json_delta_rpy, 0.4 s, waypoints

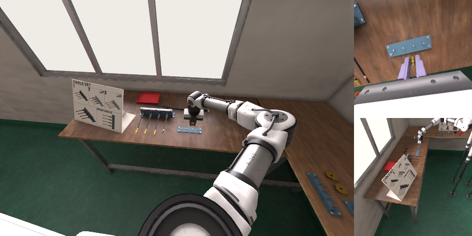R 816 47 859, 15 0 -99, 12 -99 1, 14. Base. Camera 249 18 1482, 68 16 -71, 23 -97 0

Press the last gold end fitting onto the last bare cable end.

{"arm": {"position": {"x": -54.7, "y": 71.6, "z": 10.0}, "rotation": {"roll": 4.0, "pitch": -29.2, "yaw": -1.1}, "grip": 0.00}, "base": {"forward": 0.2, "left": 0.0, "turn_left": 0.0}}
